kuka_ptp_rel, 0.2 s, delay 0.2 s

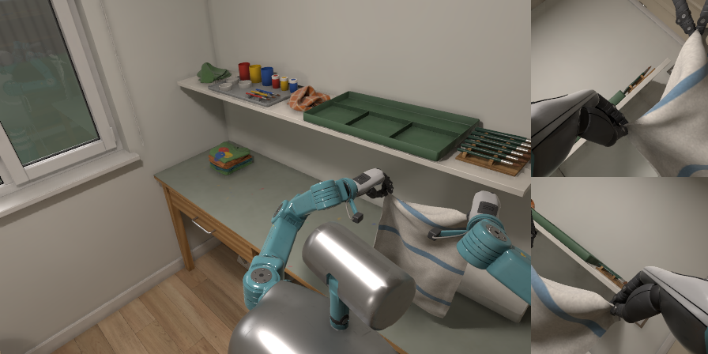R joints 129 40 -65 119 60 -85 71, 504 -92 1298, 60 22 -77, 77 13 63, 0, tips 14 42 124, 22 48 125, 5 49 125. L joints 96 34 -33 130 42 -104 49, 507 151 1258, 66 -13 -74, -73 14 -67, 0, tips 15 -46 122, 22 -57 126, 5 -47 121. Torso joints 233. Base. Camera -295 -289 1875, 54 66 -52, 73 -67 -9

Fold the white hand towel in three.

R: PTP_REL {A1 0.53, A2 -0.21, A3 -0.07, A4 0.00, A5 0.00, A6 -0.61, A7 -0.27}
L: PTP_REL {A1 0.54, A2 0.24, A3 -0.66, A4 0.22, A5 0.23, A6 0.08, A7 0.71}
